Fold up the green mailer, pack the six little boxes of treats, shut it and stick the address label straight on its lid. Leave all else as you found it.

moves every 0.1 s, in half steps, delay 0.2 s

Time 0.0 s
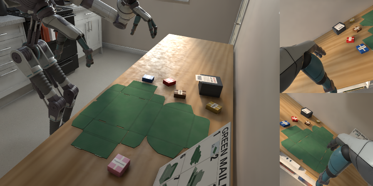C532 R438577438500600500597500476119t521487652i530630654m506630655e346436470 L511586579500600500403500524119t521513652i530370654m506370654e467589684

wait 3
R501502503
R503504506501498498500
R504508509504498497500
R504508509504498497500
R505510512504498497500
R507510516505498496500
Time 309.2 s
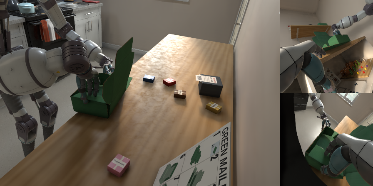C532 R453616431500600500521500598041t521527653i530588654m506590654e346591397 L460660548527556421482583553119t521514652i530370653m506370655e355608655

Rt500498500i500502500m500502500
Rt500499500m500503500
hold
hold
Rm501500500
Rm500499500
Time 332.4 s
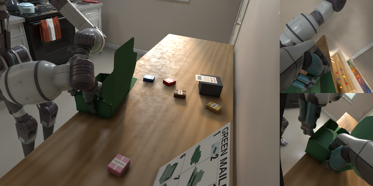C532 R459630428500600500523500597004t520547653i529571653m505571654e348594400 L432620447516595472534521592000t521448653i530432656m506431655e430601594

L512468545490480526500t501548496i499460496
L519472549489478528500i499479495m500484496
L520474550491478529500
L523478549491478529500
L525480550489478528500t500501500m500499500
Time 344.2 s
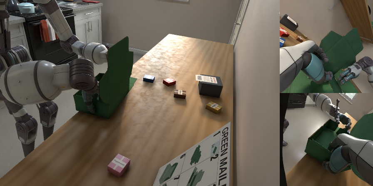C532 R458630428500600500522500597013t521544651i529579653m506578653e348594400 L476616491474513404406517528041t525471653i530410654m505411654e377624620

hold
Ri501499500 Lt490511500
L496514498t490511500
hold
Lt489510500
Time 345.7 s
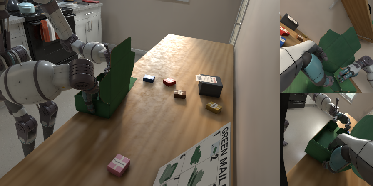C532 R458630428500600500522500597013t521545651i530579653m506578653e348594400 L473617491473514405406516529052t523478653i530410654m506401654e376623623

Rm501499500 Lt500490498i500501500m499507499
Rt500503499 Lt498524505i500482504m499497502
Rt500502499 Lt498528505i500480503m499492502
Ri499498500 Li500487501m499492501
Lt499509501m499493501
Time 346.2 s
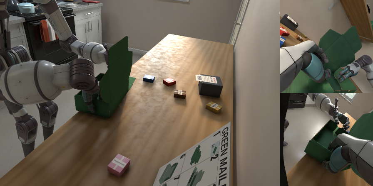C532 R458630428500600500522500597012t521546651i530579653m507578653e348594400 L473617491474514405406517529046t522473653i530407655m506406655e375624622

Lt498506500i500499500
Rt500502499 Lt497505500m498497500
Rm499499499 Lt497505500
Ri501499500 L500508500500500500500t496505500
L500510500497500496500t496505500m499499500
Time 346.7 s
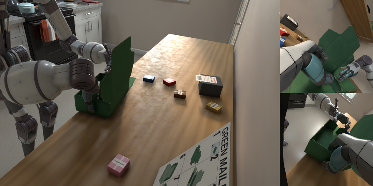C532 R458630428500600500522500597012t521545650i529579653m506578653e348594400 L473617491474514405406517528058t523480653i530403654m506401655e375623622

L501512498498500492500t495505500m499499500
L499512497498500492500
Rt500502500 L497512496497500489500t492505500m499500500
L496514498497500489500t491506500
Rm501500500 L496514498497500489500t490508499
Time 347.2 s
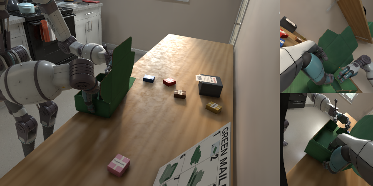C532 R458630428500600500522500597012t521545650i530579653m506578652e348594400 L473617491475513404407524528056t526479653i530403654m505401654e372626618

L498514499t488509499m500501500
Rt500501499 Lt486509499
Lt484510499
Lt483510499
Rt500501500m500500501 L499514497499500497500t482511499m501501500
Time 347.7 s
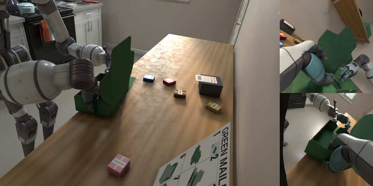C532 R458630428500600500522500597012t521545650i530579653m507578652e348594400 L473617492475513404408527528056t528478653i530403654m505402654e371627616

Ri499500499 L499516497501500503500t481511498
L499518497502500505500t480511498
L499518497502500505500t479511498m500501500e505496512
Rm499499499 L498520499502500505500t479511498
Lt478511498m499501500
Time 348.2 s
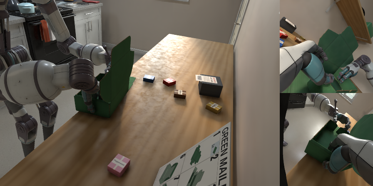C532 R458630428500600500522500597013t521545651i529579653m507578654e348594400 L473617491474513404407522528057t525480653i530403654m507402654e373625619

Lt478511497
Ri501499500 L496518495t477512497
hold
Lt477512497m498501500
Ri500499500
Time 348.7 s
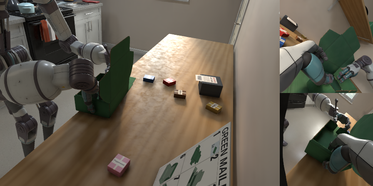C532 R458630428500600500522500597013t521545651i530579653m506578653e348594400 L473617492474513404406519528056t523480653i530403654m506403654e375624621

Rt501500501i500501501m500500501 Lt476513496
Rt502512497i500493499m501496499
Rt503523491i500485495m501492497 Lt476513496
Rt503524490i500485495m500492497 Lt476514496
Rt503523491i499486496m500492498
Ri499487496
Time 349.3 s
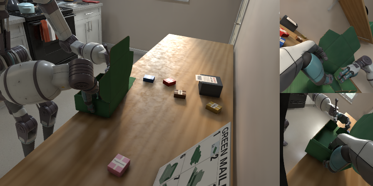C532 R458630428500600500522500597004t522550650i530575652m506574652e348594400 L473617492474513404406519528056t522480653i530403654m505403654e375624621

Rt503522491i500486495 Lt476514496
Rt504524490i500485495m500492497 Lm500499500
hold
Lt476514496
hold
R503506504
R503508504 Lt476514496
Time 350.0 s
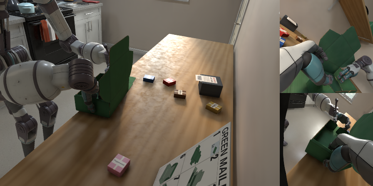C532 R458629428500600500522500597003t521550651i530574653m505573653e348594400 L473617492474513404406519528057t522481653i530403654m506403654e375624622

R504510502 Lm499498500
R504510502
R504512502
R503514504
Lt475514496
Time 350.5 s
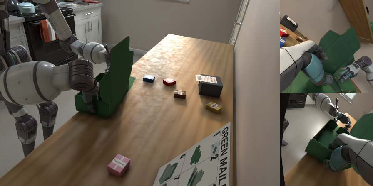C532 R458630428500600500522500597003t521550650i530574653m505573653e348594400 L474617492474513404406518528058t522481653i530403654m505402654e375624622

hold
hold
hold
hold
R504510502 L496494495t489504499i500502500m500502500
R504506502 L494466494499502493500t497497499i500505500m500505500
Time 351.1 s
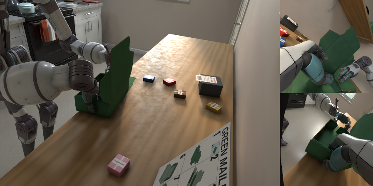C532 R458630428500600500522500597003t521550650i530574653m505573653e348594400 L473617492474513404406518528058t522481654i530403654m505402654e375624622

L486458488505508482500t502495500
L478458481508514473500i500505500m500505500
L474472477513516468500t503495500i500505500m500505500
L472478473515516469500t502496500i500505500m500505500
L473484469514516471500t501496500i500505500m500505500
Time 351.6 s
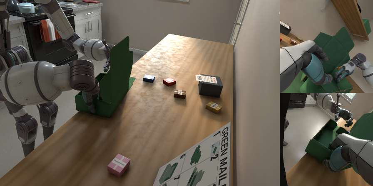C532 R458630428500600500522500597003t521550650i530574653m505573653e348594400 L469608488469524408413531538046t520476653i530410654m505409654e382621625

L473488467514518471500t501496500i500505500m500505500
L475490463515518472500t500496500i500505500m500505500
L476492461516516470500t500495500i500505500m500505500
L476494461516516470500t500495500i500505500m500505500
L476494461515518472500t500495500i500505500m500505500
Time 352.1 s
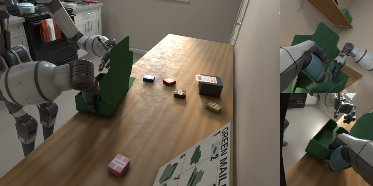C532 R458630428500600500522500598003t521550650i530574653m505573653e348594400 L462605479466546418431547555032t521470653i530418655m506417654e393617624

L477496460515518472500t500495500i500505500m500505500
L477498460515516472500t500495500i500505500m500505500
L477498458514516471500t500495500i500505500m500505500
L479496459514518471500t500495500i500505500m500505500
L477498458515518472500t500495500i500505500m500505500
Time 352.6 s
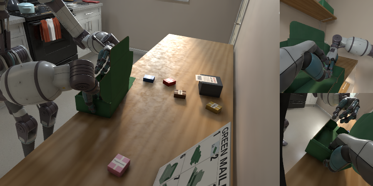C532 R458630428500600500522500597003t521550650i530574653m505573653e348594400 L455604469469565431455554571016t522462653i530426655m506425654e405613618

L480500457515516472500t500495500i500505500m500505500
L480502457515516472500t500495500i500505500m500505500
L480502457516516470500t500495500i500505500m500505500
L481504455515518469500t499495500i500504500m500504500
L484504455514518471500t499495500
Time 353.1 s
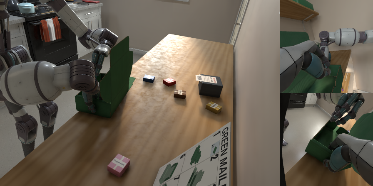C532 R458630428500600500522500597003t521550650i530574653m505573653e348594400 L451604459478580444479552583002t522455654i530433655m506432655e417609609

Rt503524490i500485494 L485506457515516472500t500494498i500505498m500502499
L483508456516516470500t502482493i499512495m501506497
L484510455516516470500t504471487i499519491m501510495
L486510456514516471500t505468485i499521489m501509495
L488510455514518471500t505470486i500521490
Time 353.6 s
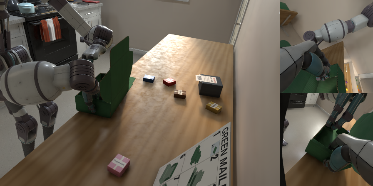C532 R458630428500600500522500597003t521550651i530574653m505573653e348594400 L446606448495591458506542591000t521449652i529436654m506438653e428604595

L494514458515518472500
L500518459515516472500i499521490
L504520463513514473500
L504514477510510482500
hold
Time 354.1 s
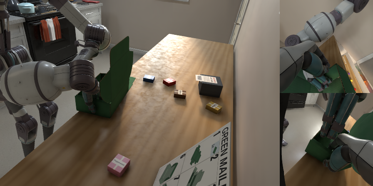C532 R458630428500600500522500597003t521550651i530574653m505573653e348594400 L446610437514594470530524592000t520447652i530436654m506439652e435598581

hold
hold
L500508500
L500514500
L500516500
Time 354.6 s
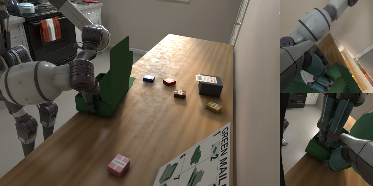C532 R458630428500600500522500597003t521550651i530574653m505573653e348594400 L446611435518594473534520592000t521447652i531437654m506439652e436597580

L502510501
R499508502 L502508501t505473487i498522490m500508496
R499510502 L500512500t504477490i498519492m500506497
L502514501t503481492i499517493m500505498
R499512502 L503514499t504485495i501514495m501503499
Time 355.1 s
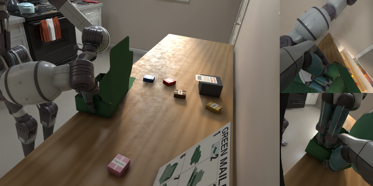C532 R458630428500600500522500597003t521550651i530574653m505573653e348594400 L446614435518594472534520592000t520447652i528436655m505440652e435598580

L502516501t503490497i501512496m501502500
L499520502i498511496
R500512500 Lt502487496i498511496m500502499
Lt502486495i499512495m500503498
Lt503485494i499512495
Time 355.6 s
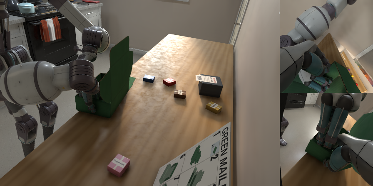C532 R458630428500600500523500597003t521550651i530574653m505573653e348594401 L446614435518594472533521592000t520449653i530437655m506440654e435598580

Lt503484494i499513495
Lt503484493i499513494
Lt504483493i500514494m500504498
Lt504482493i500515494
Lt504481493m501504498
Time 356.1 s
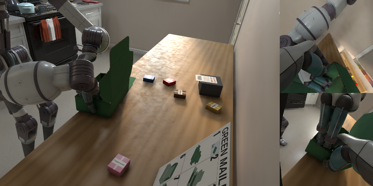C532 R458630428500600500523500597003t521550651i530574653m505573653e348594401 L446614435518594472533521592000t520448652i530437655m506440653e435598580

Lt503481492i498516493
Lt504480492i498516493m501504498
Lt504479491m500505497
Lt504478491i499517492
Lt504477490i499518492
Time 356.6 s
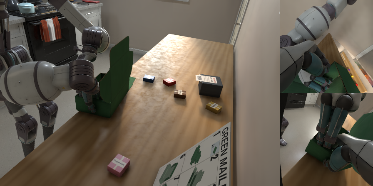C532 R458630428500600500523500597003t521550651i530574653m505573653e348594401 L446614435518594472533521592000t520448652i530437655m506440653e435598580

Lt504476490i498519492m501505497
Lt504477490m501506497
Rt502522490i499483493m501491496 Lt504479490
Lt504478490i494516492
Lt504477489m501508496
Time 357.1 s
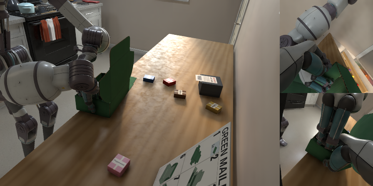C532 R458630429500600501522499597003t522551650i530575653m506574653e348594401 L446614434518594471533521592000t520444651i535440654m506439653e435598580

Lt503490496i496507496m500502498
Lt507476489i499521490m501509495
Lt506485494i500514494m501505497
Lt506483493i499517493m501508497
Lt505488496i499514495m501506498
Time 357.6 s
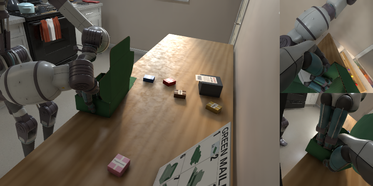C532 R458630429500600500522499597003t522551650i530575653m506574653e348594401 L446614435518594472533521592000t518443651i530438654m505437654e435598580

Lt505492497i500511496m501505498
Lt504496499i500507497m501503499
Lt503502501i499499499m500499500
Lt503500500i499500499
Lt503499500i499500499
Lt504496499i499502498m500500499
Lt504494499i499503498m501501499
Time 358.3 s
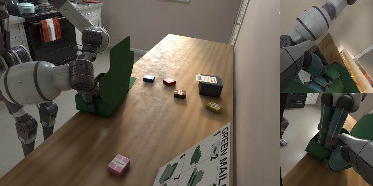C532 R458630429500600500522499597003t522551650i530575653m506574653e348594401 L446614435518594472534521592000t518446651i530439654m505438654e435598580

Lt504493498i500504498
Li500504498
Rt501522491 Lt504494498i500503498m500502499
Lt504493498i499504498
Lt504492497i499505497
Li499505497
Lt505491497i499505497m501503498
Lt505488496i499507496m501504498
Lt505486496i499508496
Lt505486495i499509495
Lt505489496i499506496m500503498
Lt505493498i500504498m500502499
Lt505490497i500507496m500504498
Lt506481492i499518493m501510496
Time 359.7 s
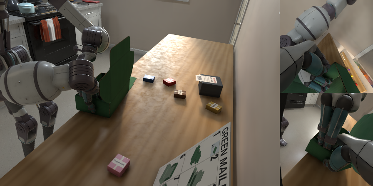C532 R458630429500600500522500597003t522551651i530575653m506574653e348594401 L445614435518594472534521592000t518444651i530437655m506437654e435598580

Lt505486495i499515495m501508497
Lt504491497i498512496m501506498
Lt503496499i497507497m501504498
Lt503504502i498497500m500499500
hold
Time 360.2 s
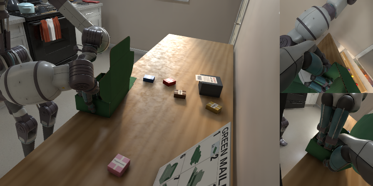C532 R458630429500600500522499597003t522551651i530575653m506574653e348594401 L446614435518594472533521592000t519445652i531439654m506437655e435598580

Lm500499500
Lt503503501m500499500
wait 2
Lt504500500i500498500m500501499
Lt504499500i500498500
Lt505497500i500499500m500502499
Lt505494499i500501499m501503499
Lt505496499i500500499m501502499
Lt504500500i500497500m500501499
Lt504499500i500498500
R502510496t500516493i500487495m500493497 Lt505494499i500502499m500503499
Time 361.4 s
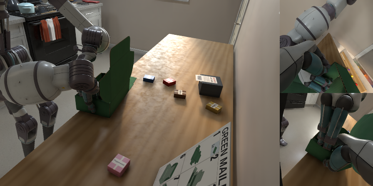C532 R458630429500600500522500597003t522551651i530575653m506574653e348594401 L445614435518594472534521592000t517448652i530439654m506435655e435598580

R502506496t499509496i500491497m500495498 Lt505492498i500503498m501504498
Rt498505498i500494498m500496499 Lt505495499i500501499m500503499
Rt498502499i500496498m501497499 Lt505498500i500498500m500502499
Rt498501500i500497499m500498499
Rt498500500 Lt505499500i500498500m500501499
R502504496t499500501i500498500m500498500 Li500498500
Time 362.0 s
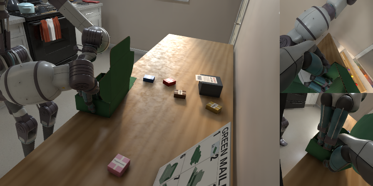C532 R458630429500600500522500597005t521550651i530576653m506574653e348594401 L446614435518594472533521592000t517448653i530440654m505435655e435598580

Rm500499500 Lt505498500i500498500
Lt505493498i500501499m501503499
Rt500501500m500498500 Li500502499
Li500501499
Rt501501500 Lt505492498i499502498
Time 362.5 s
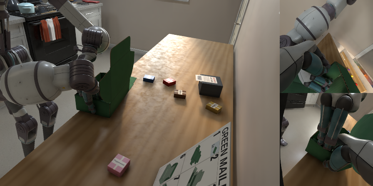C532 R458631429500600500522500597007t520548652i530576653m506575654e348594401 L446614435518594472534521592000t517448652i530440654m506435655e435598580

Li499502498m500504498
Li500502498
Lt505494499i500501499m500503499
Lt505495499i500500499m500502499
Lt505499500i500497500m500501499
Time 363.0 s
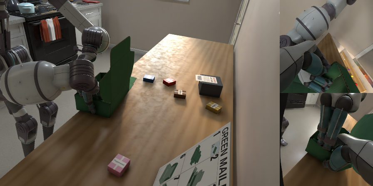C532 R458631429500600500522500598007t520548652i530576653m506575654e348594401 L446614435518594472533521592000t517448653i530440654m506435655e435598580

Lt505501501i500496501
Ri500498500 Lt505498500i500497500
Lt505495499i500499499m500502499
Lt505499500i500497500m500501500
Lt505499500
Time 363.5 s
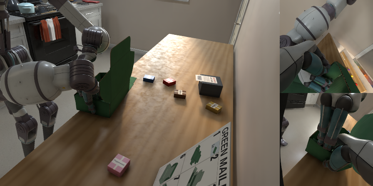C532 R458631429500600500522500598007t520548652i530576654m506575654e348594401 L446614435518594472534521592000t517448653i530440654m505435654e435598580

Li500498500
hold
Lt505498500i500498500
Li500498500
Rt501501499
Lt505499500i500497500
hold
Rt501501500
Lt505496499i500499500m501502499
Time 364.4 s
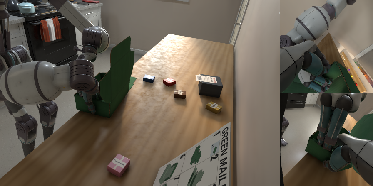C532 R458631429500600500522500598007t521548652i530576654m506575654e348594401 L446615435518594472534521592000t517449653i530440654m506435655e435598580

Lt505495499
Lt505493498i500501499m500503498
Lt505491497i500502498
Li500502498m500503498
Lt506487496i500505497m501504498
Lt506484494i499507496m501506497
Lt506483494i499507496
Li499507496
Lt507483494i500507496
Li500507496
Li500507496
Lt506484494i499506496
hold
Lt506484494i499508495
Lt508470486i499519490m501512494
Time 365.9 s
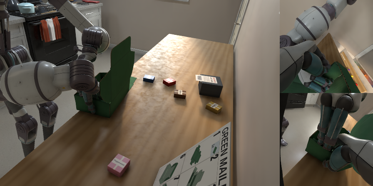C532 R458631429500600500522500598007t521548652i530576654m506575654e348594401 L445614435518594472533521592000t517447652i530439654m506435654e435598580

Lt508471487i499519491m501511494
Rt501506498i499495498m500496498 L506518501t507476490i499516493m501510495
Rt502512496i499491497m501494497 L506520501t508479492i500514494m501509496
Lt507481493i500516494m500512496
Lt507483493i500515494m500511496
